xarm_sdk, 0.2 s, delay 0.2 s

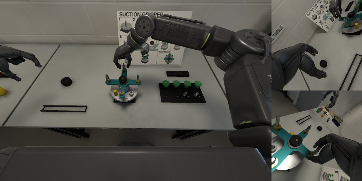R 488 61 147, 0 1 -100, 0 100 1, 26, tips 12 20 105, 20 59 106, 5 58 106, -8 34 53, -18 33 47. L 381 400 222, 0 0 -100, -91 42 0, 64, tips 12 -1 105, 20 -78 105, 5 -78 105, -9 -34 56, -18 -33 50. Base. Head 0 57. Camera 123 2 493, 54 0 -84, 0 -100 0
right.set_servo_cartesian([487.5, 60.8, 147.2, 179.7, 0.0, -179.9])
right.set_gripper_position(273)
right.move_thumb(12.3, 20.0, 104.8)
right.move_index(20.4, 58.8, 105.7)
right.move_middle(4.8, 58.3, 105.7)
right.move_ring(-8.0, 34.4, 52.6)
right.move_little(-17.8, 33.2, 47.4)
left.set_servo_cartesian([380.5, 399.9, 221.7, 180.0, -0.1, -115.0])
left.set_gripper_position(676)
left.move_thumb(12.4, -1.2, 104.6)
left.move_index(19.5, -77.9, 105.3)
left.move_middle(4.9, -77.8, 105.4)
left.move_ring(-8.6, -34.1, 55.5)
left.move_little(-18.0, -32.6, 49.9)
base.move(0.0, 0.0, 0.0)
head.move(0.1, 57.2)

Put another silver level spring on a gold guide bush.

right.set_servo_cartesian([486.8, 57.8, 167.5, 179.7, 0.0, -179.9])
right.set_gripper_position(275)
right.move_thumb(12.5, 20.2, 104.8)
right.move_index(20.4, 58.4, 105.6)
right.move_middle(4.7, 58.0, 105.6)
right.move_ring(-8.0, 34.4, 55.0)
right.move_little(-17.6, 32.8, 50.0)
left.set_servo_cartesian([380.5, 399.8, 221.7, 180.0, -0.1, -115.0])
left.set_gripper_position(681)
left.move_thumb(12.4, -0.8, 104.6)
left.move_index(19.5, -78.3, 105.3)
left.move_middle(4.9, -77.6, 105.4)
left.move_ring(-8.6, -34.1, 55.6)
left.move_little(-17.8, -32.5, 49.9)
base.move(0.0, -0.1, 0.0)
